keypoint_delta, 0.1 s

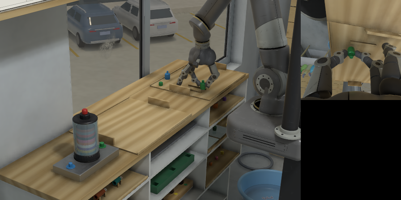R 233 765 1983, 9 98 18, -90 0 44, 18, tips 0 -21 176, 30 99 175, 0 21 178, -30 98 175. Base. Camera 812, 0 39 92, 100 -1 0

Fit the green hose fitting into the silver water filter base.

R499477498487500507513500494t500513495i500499501m500479491r500498501
